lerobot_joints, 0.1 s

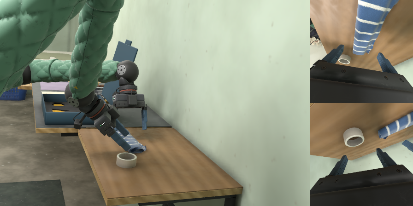R joints 144 -3 -127 126 -102 60 146, 608 139 84, 71 -13 -69, 29 95 12, 87. L joints 91 64 -82 115 108 -80 -40, 684 293 68, 0 -41 -91, 100 -1 0, 102. Torso joints 480. Camera 215 -846 476, 43 87 -24, 90 -41 11
{"right_j1.pos": 143.7, "right_j2.pos": -3.0, "right_j3.pos": -127.3, "right_j4.pos": 125.5, "right_j5.pos": -102.5, "right_j6.pos": 60.1, "right_j7.pos": 146.4, "right_grip.pos": 79, "left_j1.pos": 90.8, "left_j2.pos": 64.4, "left_j3.pos": -81.8, "left_j4.pos": 115.2, "left_j5.pos": 108.1, "left_j6.pos": -80.0, "left_j7.pos": -40.0, "left_grip.pos": 92, "t1.pos": 479.7}

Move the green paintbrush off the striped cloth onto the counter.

{"right_j1.pos": 143.7, "right_j2.pos": -3.4, "right_j3.pos": -127.8, "right_j4.pos": 128.9, "right_j5.pos": -110.8, "right_j6.pos": 61.7, "right_j7.pos": 146.1, "right_grip.pos": 79, "left_j1.pos": 89.8, "left_j2.pos": 64.3, "left_j3.pos": -81.5, "left_j4.pos": 115.5, "left_j5.pos": 108.9, "left_j6.pos": -77.5, "left_j7.pos": -39.6, "left_grip.pos": 92, "t1.pos": 479.1}
